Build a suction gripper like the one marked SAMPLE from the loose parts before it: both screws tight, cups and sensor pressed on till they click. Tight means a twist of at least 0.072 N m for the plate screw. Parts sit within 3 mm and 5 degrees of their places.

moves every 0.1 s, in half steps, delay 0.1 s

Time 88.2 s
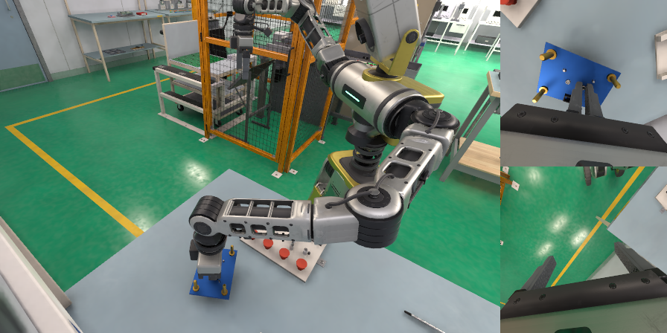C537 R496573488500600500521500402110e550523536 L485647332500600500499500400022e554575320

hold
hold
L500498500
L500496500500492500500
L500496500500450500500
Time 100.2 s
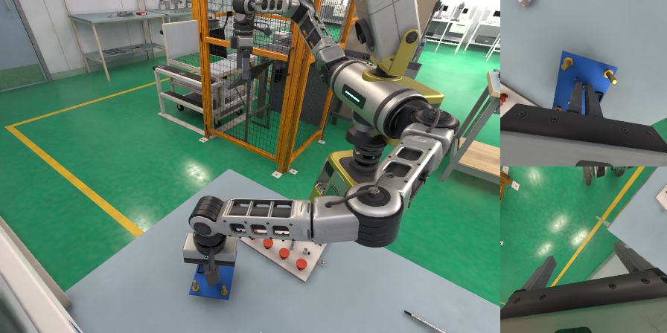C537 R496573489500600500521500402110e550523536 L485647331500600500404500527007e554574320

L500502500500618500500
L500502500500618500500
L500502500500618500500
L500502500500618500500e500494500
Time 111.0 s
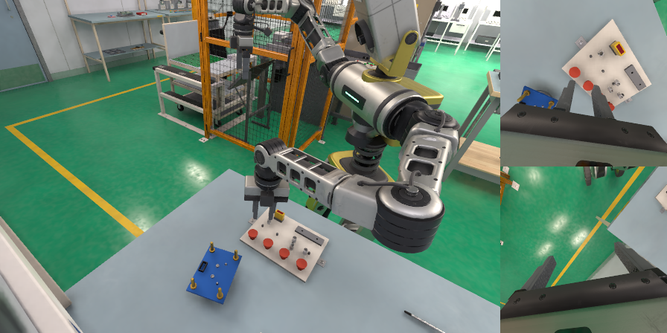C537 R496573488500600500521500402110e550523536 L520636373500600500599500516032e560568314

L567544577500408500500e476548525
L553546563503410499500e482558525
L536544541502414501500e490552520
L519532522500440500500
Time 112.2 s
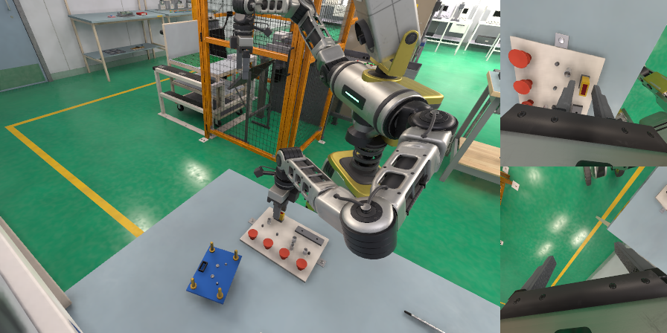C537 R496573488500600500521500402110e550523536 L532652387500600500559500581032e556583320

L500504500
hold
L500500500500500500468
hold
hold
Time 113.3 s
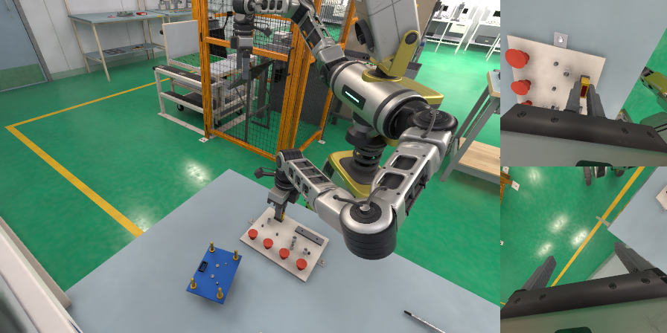C537 R496573488500600500521500402110e550523536 L532649387500600500559500581013e556581320

L481388482500540500500
L454398457501546498500
L427422432499548497500
L408448416500548500500
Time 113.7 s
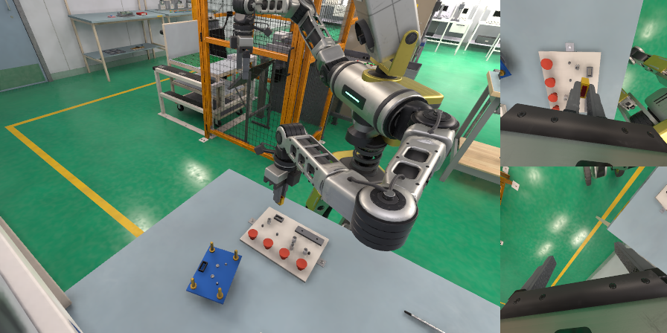C537 R496573489500600500521500402110e550523536 L525627380500600500580500560013e558569316

L401470411500550500500
L400488409500550500500
L399500406499550502500e488490508
L399516406499550502500
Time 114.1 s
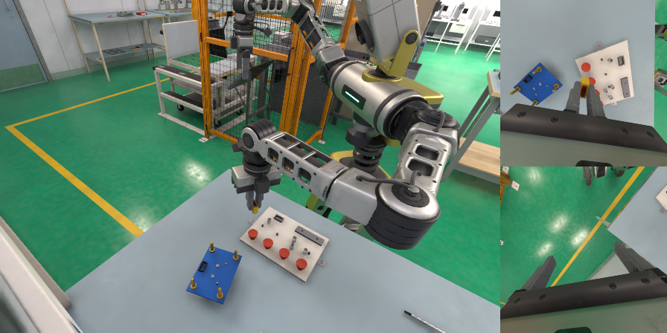C537 R496573488500600500521500402110e550523536 L503621361501600501596499527013e559566315

L400530409499550502500
L408554416497548501500
L420572429497548503500
L449574453497546503500
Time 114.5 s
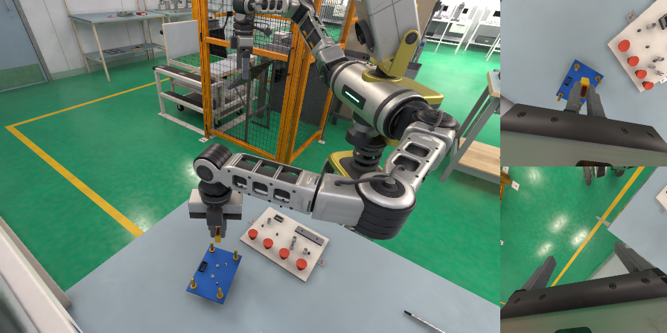C537 R496573488500600500521500402110e550523536 L483629342501600501600499490013e550570323

L476562478499538502500
L492536493499522502500
L498514499
hold
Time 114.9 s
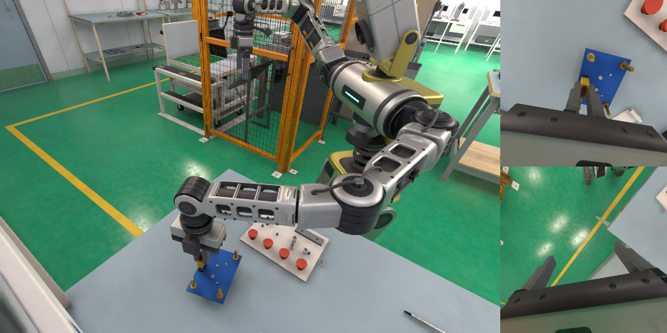C537 R496573488500600500521500402110e550523536 L478640337500600501595500468013e548574326

hold
L501504498
L501508496
L501510498
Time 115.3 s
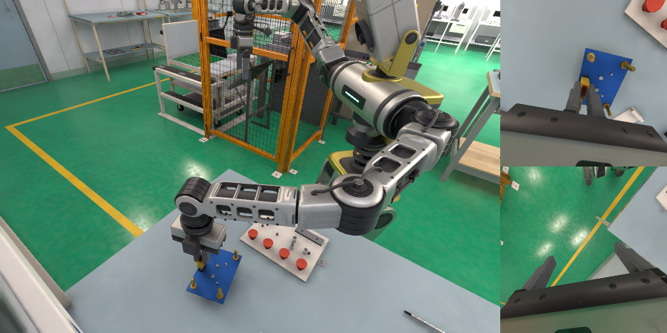C537 R496573488500600500521500402110e550523536 L478640337500600500595500468013e548575326

L500510500
hold
hold
hold
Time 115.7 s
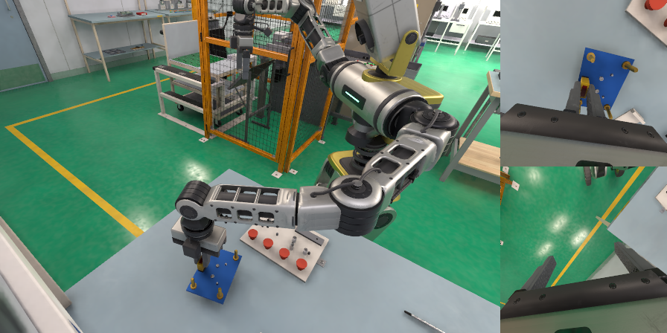C537 R496573489500600500521500402110e550523536 L478642337500600500595500468013e548575326

L500504500
L500508500
hold
L500506500500498500500
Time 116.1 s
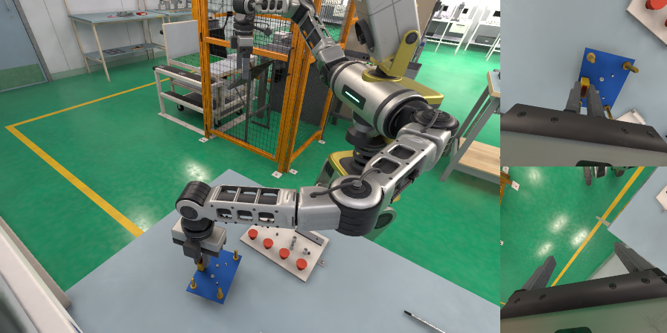C537 R496573489500600500521500402110e550523536 L478642337500600500595500469013e548576326

L500502500
L500498500500500500500
L500496500
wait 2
L500496500500500500515
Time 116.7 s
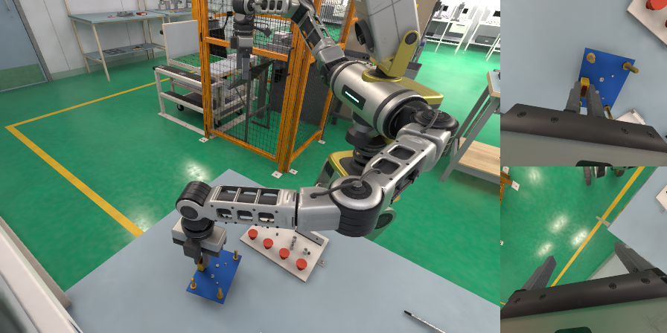C537 R496573488500600500521500402110e550523536 L478642337500600500595500469013e548576326

L500496500500500500513
L500498500
hold
L502492501
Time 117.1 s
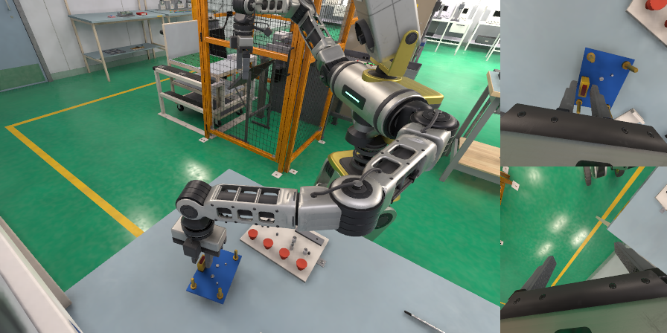C537 R496573488500600500521500402110e550523536 L478642337500600500595500469026e548575326

L502472501
L519458518500500500504
L547460550
L573474572
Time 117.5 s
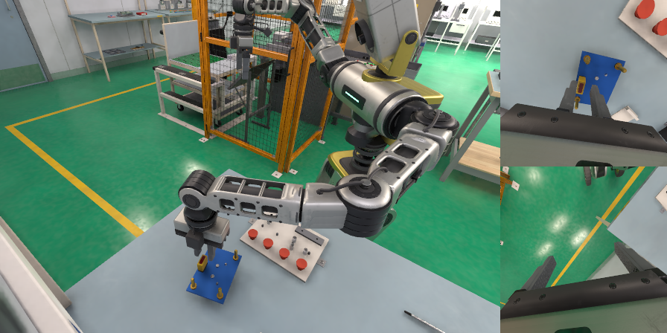C537 R496573488500600500521500402110e550523536 L483635342500600500595500469030e552572322

L585492581
L588504584
L587514586
L587522586
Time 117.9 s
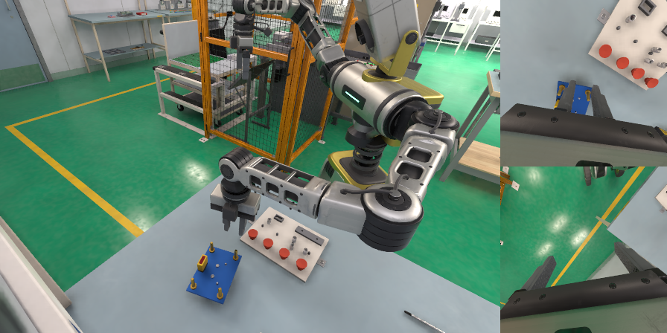C537 R496573488500600500521500402110e550523536 L501634360499600500595501469030e558572316

L585530586501500498503
L580538582e493516508
L574550575501500498495
L560554557
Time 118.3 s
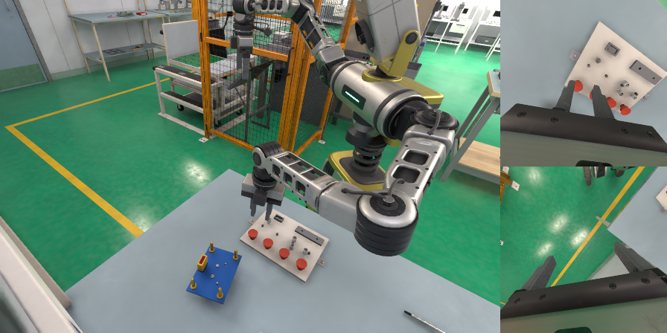C537 R496573488500600500521500402110e550523536 L519643378500600499595500469028e557576318

L535550532
L514534514
L504516506
hold
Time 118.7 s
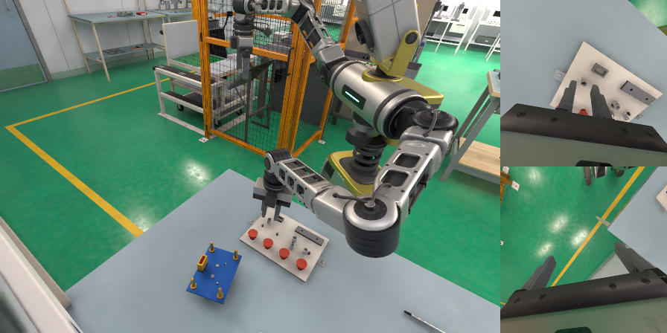C537 R496573488500600500521500402110e550523536 L524650382500600500595500469028e556581320

hold
hold
L499510497
L499520497
L501522498
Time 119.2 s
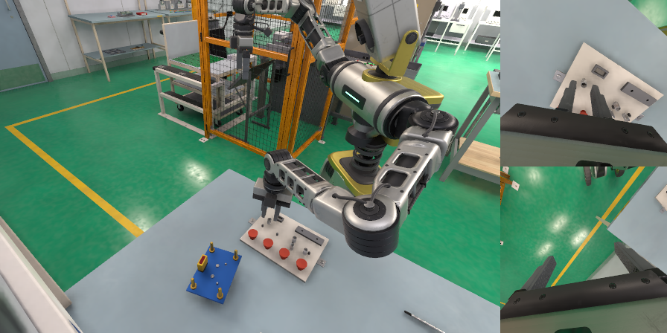C537 R496573488500600500521500402110e550523536 L524652382500600500595500469028e556582320

L500516500
L502508501
hold
L500500500
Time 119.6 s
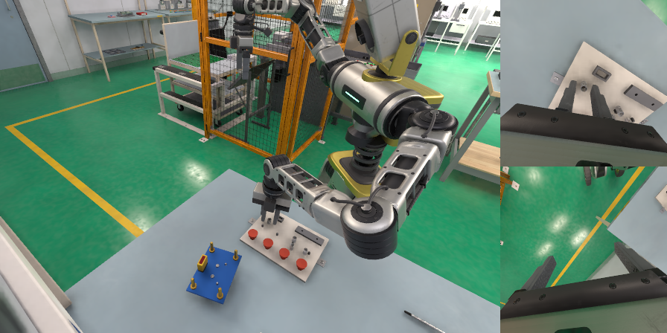C537 R496573488500600500521500402110e550523536 L524655382500600500595500469028e556583320

L500500500500500500472
hold
L500500500
hold
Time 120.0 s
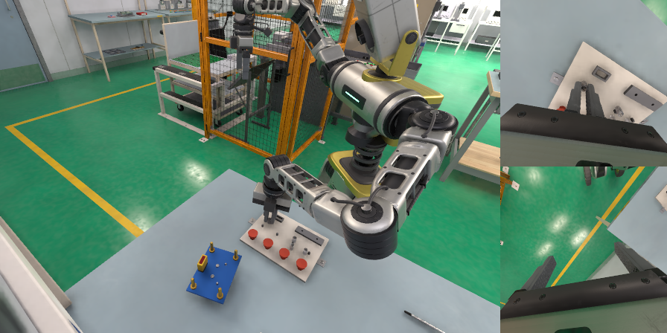C537 R496573488500600500521500402110e550523536 L524655382500600500595500469011e556583320

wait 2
L500476500
L498448499
L493416491
L484396481
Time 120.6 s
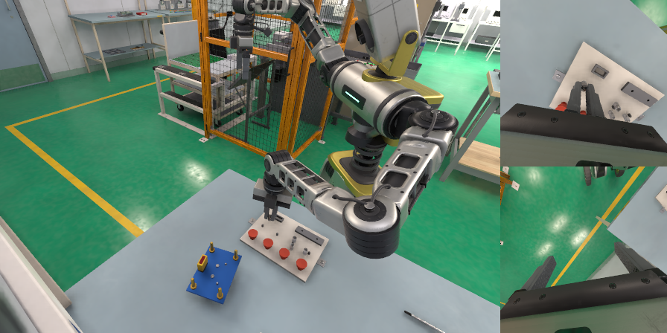C537 R496573488500600500521500402110e550523536 L523647382500600500595500469011e556578318

L459406455
L438428427
L423454409
L416472404
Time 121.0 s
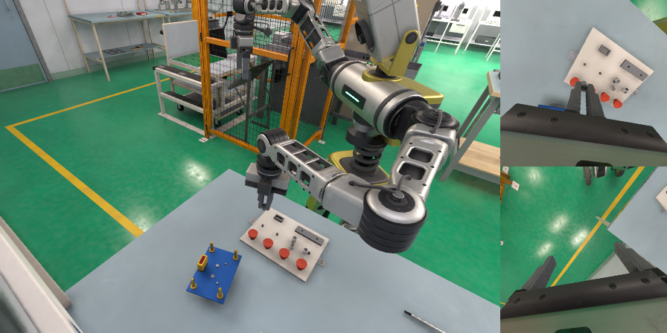C537 R496573489500600500521500402110e550523536 L513628370500600500595500469011e560570314

L413488401
L413496401
L413506401499500502500e482494514
L415512402
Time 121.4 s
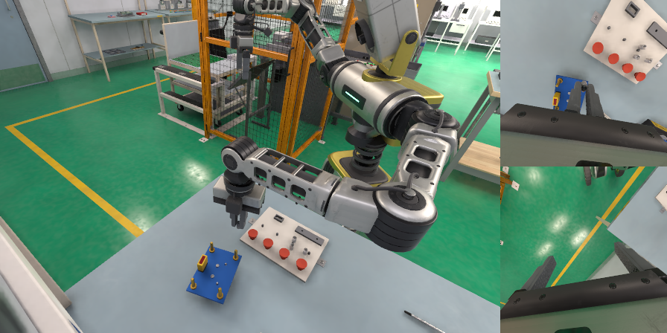C537 R496573488500600500521500402110e550523536 L495626348501600501595499469011e558568316

L422518411
L430526420
L441530435
L457532454
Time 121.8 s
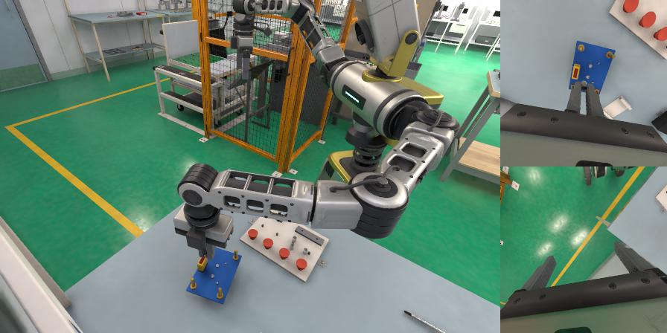C537 R496573488500600500521500402110e550523536 L479630329501600501595500469011e549570325

L476528474
L489516489
L497504497
hold
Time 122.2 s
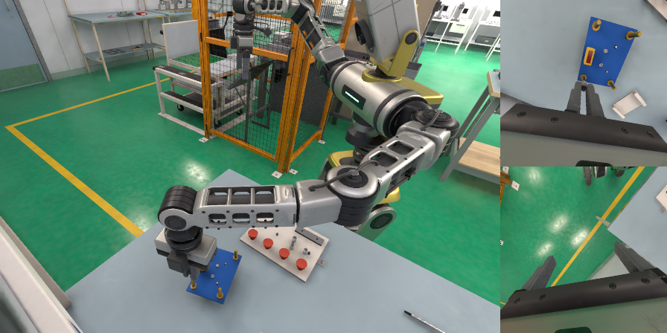C537 R496573488500600500521500402110e550523536 L474634324500600500595500469011e546572329

hold
L500504500
L502508501
L501510503
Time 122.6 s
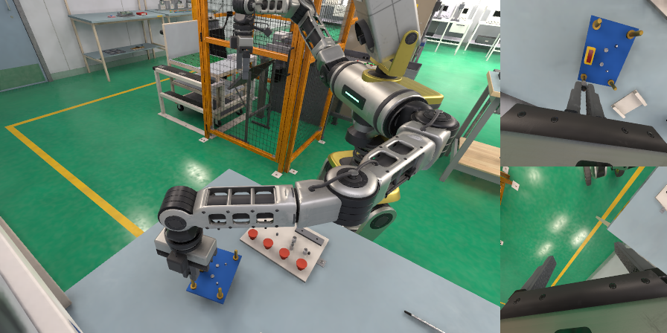C537 R496573488500600500521500402110e550523536 L474635324500600500595500469011e546572328

L500510500
hold
L500506500
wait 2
L500500500
L500496500
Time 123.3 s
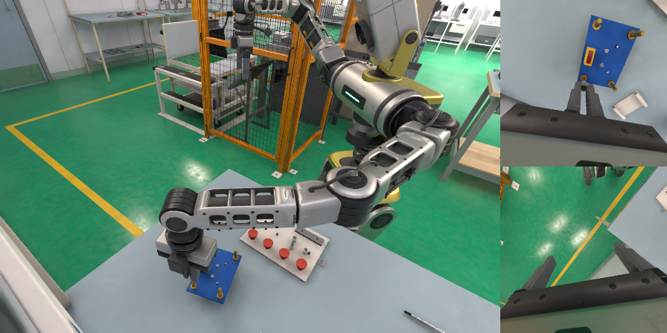C537 R496573489500600500521500402110e550523536 L474635324500600500595500469011e546573329

L498494499
L499494497
L498498499
L500504500
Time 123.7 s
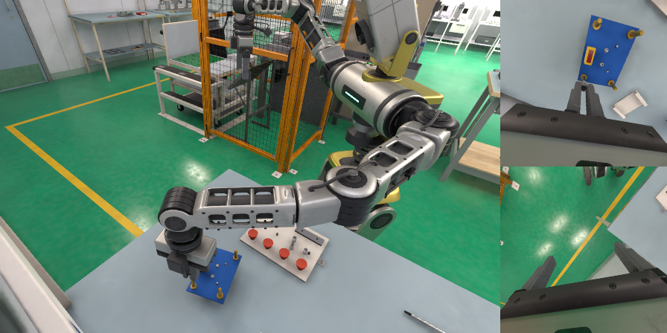C537 R496573489500600500521500402110e550523536 L474635324500600500595500469011e546572329

L500508500
L501510498
hold
hold
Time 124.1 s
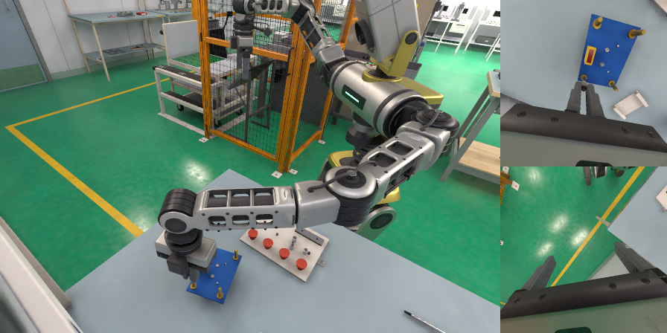C537 R496573488500600500521500402110e550523536 L474636324500600500595500469011e545573329

hold
L500512500
L500522500
L500528500
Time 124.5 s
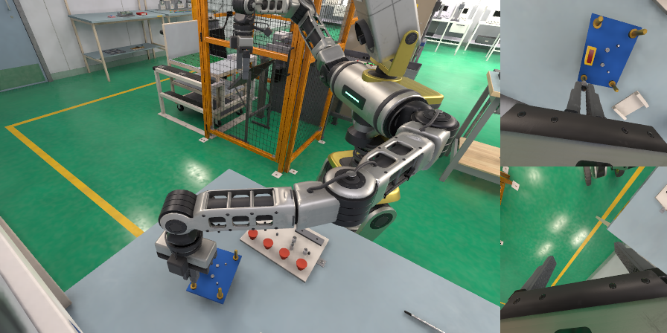C537 R496573488500600500521500402110e550523536 L474638324500600500595500469011e545574330

L500526500
L500520500
L500512500
hold
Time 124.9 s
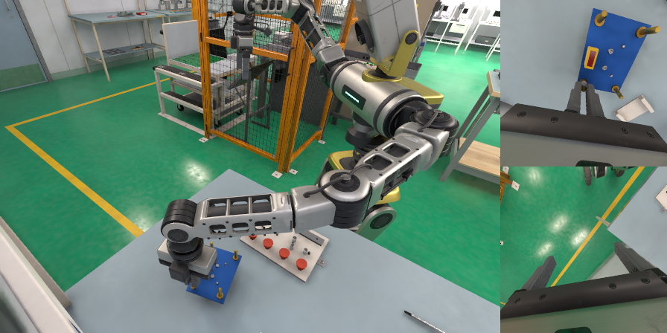C537 R496573488500600500521500402110e550523536 L474643324500600500595500469011e545576331

L500502500
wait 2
L500500500500500500515
L500500500500500500511
hold
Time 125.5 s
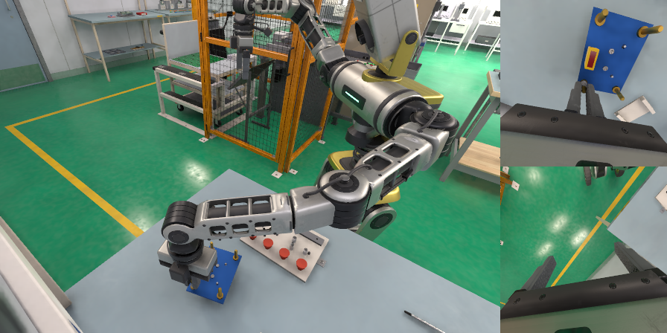C537 R496573488500600500521500402110e550523536 L474643324500600500595500469026e545576331

hold
L500496500
L500478500
L503454503500500500503
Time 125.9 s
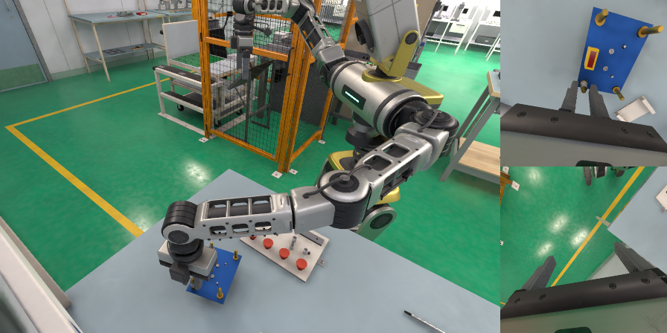C537 R496573488500600500521500402110e550523536 L474642324500600500595500469022e545575330

L523430513
L547422524500500500503
L572444536
L589474547
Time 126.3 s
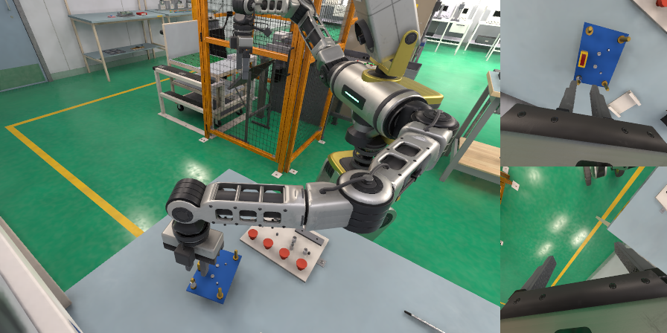C537 R496573488500600500521500402110e550523536 L481628328499600500595500469026e555569318

L600496553
L607508557
L612518559
L613526562501500498505
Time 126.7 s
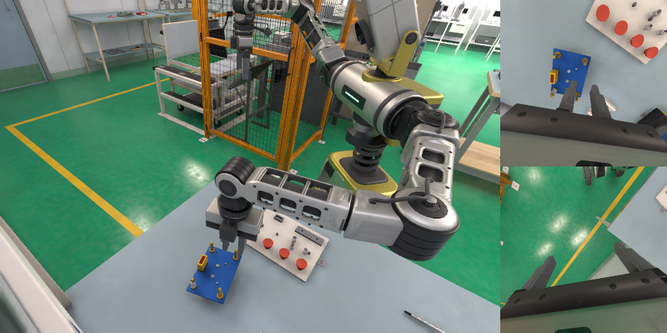C537 R496573488500600500521500402110e550523536 L503627339499600499595501469026e570569308

L610536561e552504475
L608546558
L602558553503498499497
L590570549
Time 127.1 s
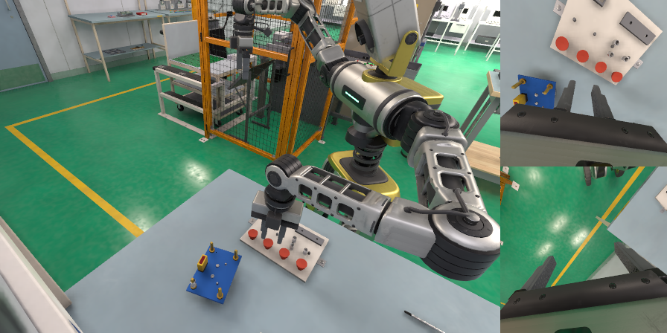C537 R496573489500600500521500402110e550524536 L527636352499600499595500469031e580572304

L568570536501500498507
L537558520
L514538509
L504516501
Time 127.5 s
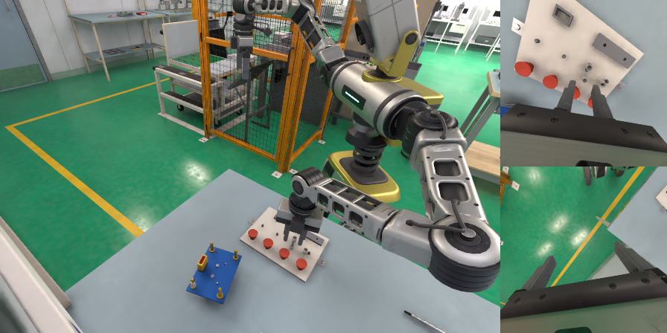C537 R496573488500600500521500402110e550524536 L539649359500600500595500469028e581577304

hold
L500500500
hold
hold
hold
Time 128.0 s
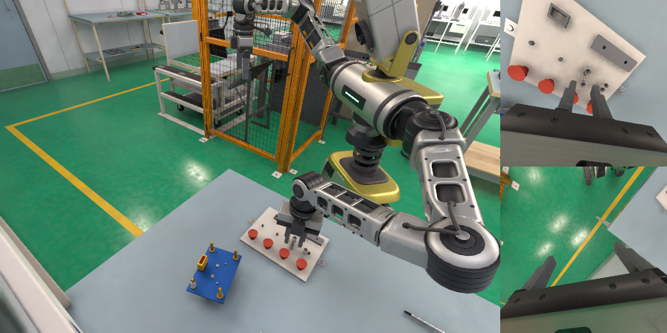C537 R496573488500600500521500402110e550524536 L539650359500600500595500469028e581577304

L500510500
L498520499
L498522499
L500516500
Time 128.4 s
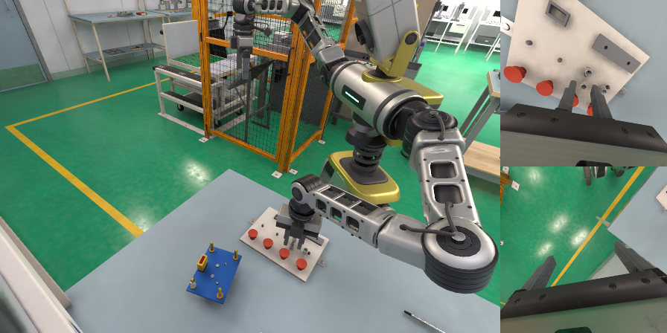C537 R496573488500600500521500402110e550524536 L539654359500600500595500469028e581578304

L500508500
hold
hold
L500500500500500500472
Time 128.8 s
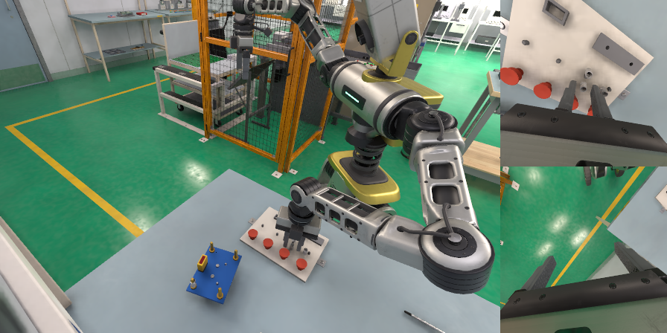C537 R496573488500600500521500402110e550524536 L539655359500600500595500469028e581579304

hold
hold
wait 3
L500476500
L498446499
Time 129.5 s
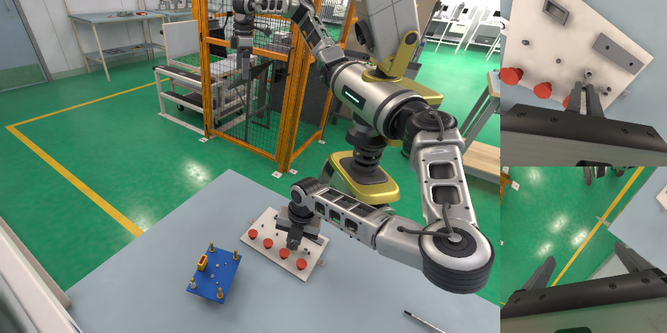C537 R496573488500600500521500402110e550524536 L539654359500600500595500469010e581578304

L493412495
L482392485
L453404461e505458493
L423428437e491468501
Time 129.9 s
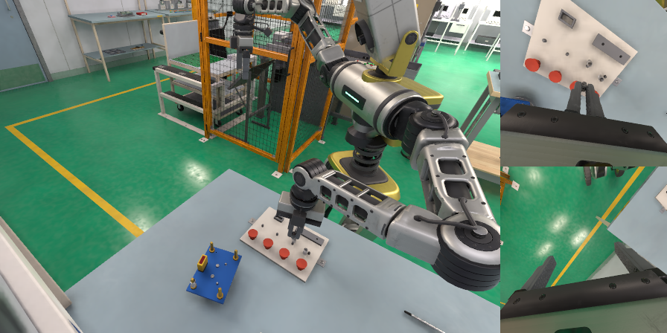C537 R496573489500600500521500402110e550523536 L536634356500600500595500469010e583570303

L405456423e481478504
L398478419
L397496416
L396508414
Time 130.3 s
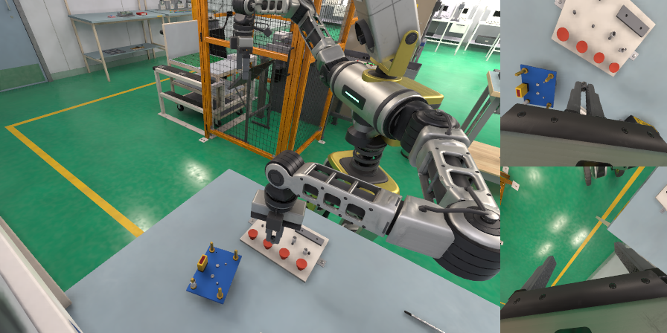C537 R496573489500600500521500402110e550524536 L515626340501600500595499469010e576567305

L397520416
L405530423
L430536442
L457534462
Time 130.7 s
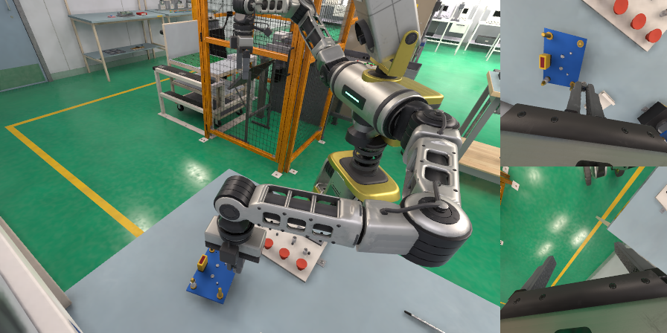C537 R496573488500600500521500402110e550523536 L494630322501600501595499469010e564570312

L481522482
hold
L500502500
L500502500
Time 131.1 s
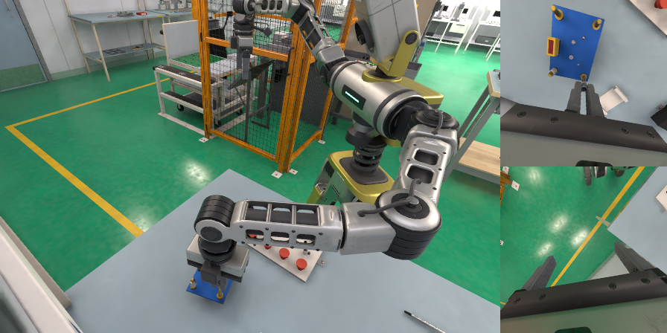C537 R496573488500600500521500402110e550523536 L490634319500600500595500469010e562571313

hold
L500504500
L498508499
L498510499
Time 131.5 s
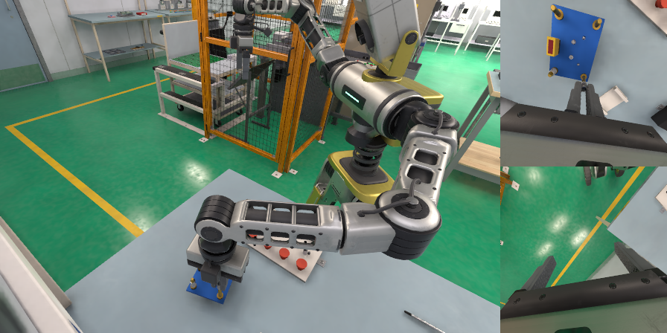C537 R496573488500600500521500402110e550523536 L490635319500600500595500469010e562572313

L500510500
hold
L500502500
hold
